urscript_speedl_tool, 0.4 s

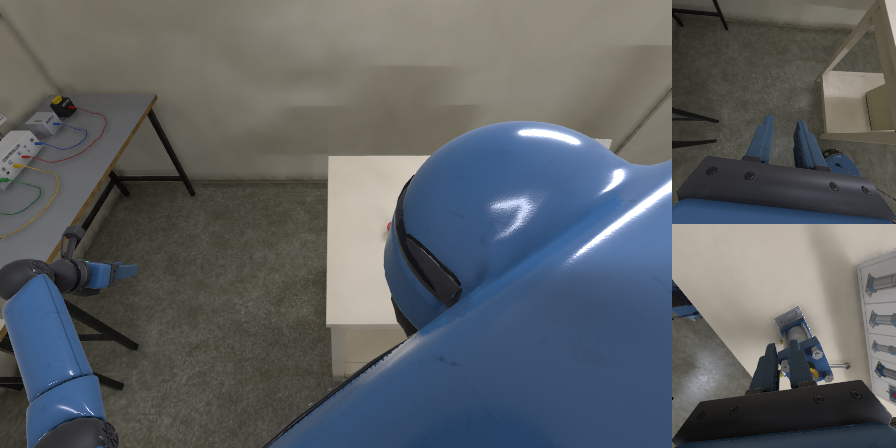R 483 708 507, 0 100 0, 28 0 96, 18. L -521 669 380, 9 82 56, 99 0 -16, 30. Base. Head -48 52. Camera 876, 0 79 61, 100 0 0

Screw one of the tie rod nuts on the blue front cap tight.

speedl(in_tool([-0.022, -0.050, 0.000, -0.01, 0.01, -2.24]), a=5) # right
rq_move(206) # right
speedl(in_tool([0.000, 0.000, 0.000, 0.00, 0.00, 0.00]), a=5) # left
rq_move(173) # left
set_base([0.000, -0.001, 0.001])
set_head([0.00, 0.00])
